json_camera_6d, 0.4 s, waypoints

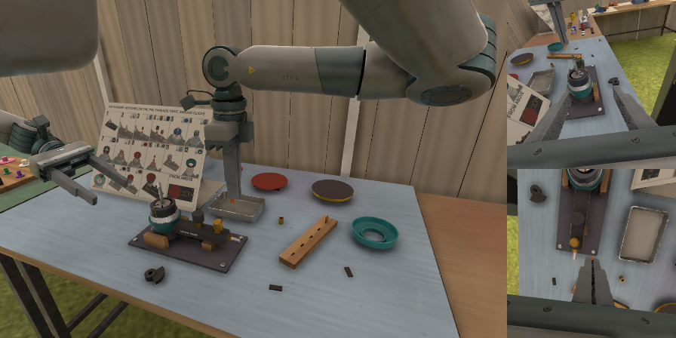R -43 51 590, 2 91 41, 35 -40 85, 2. L -344 48 631, 85 50 -16, -39 39 -84, 78. Base. Camera 431, -2 -91 -42
{"right": {"position": [-0.043, 0.051, 0.590], "rotation": [-0.938, -0.123, 0.323, 0.345, -0.396, 0.851], "gripper": 0.002}, "left": {"position": [-0.344, 0.048, 0.631], "rotation": [0.353, -0.775, -0.524, -0.387, 0.389, -0.836], "gripper": 0.078}, "base": [0.000, 0.000, 0.000]}

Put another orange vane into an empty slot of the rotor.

{"right": {"position": [-0.132, 0.051, 0.579], "rotation": [-0.648, -0.302, 0.699, 0.761, -0.291, 0.580], "gripper": 0.003}, "left": {"position": [-0.344, 0.048, 0.632], "rotation": [0.353, -0.775, -0.524, -0.387, 0.389, -0.836], "gripper": 0.078}, "base": [0.000, 0.000, 0.000]}
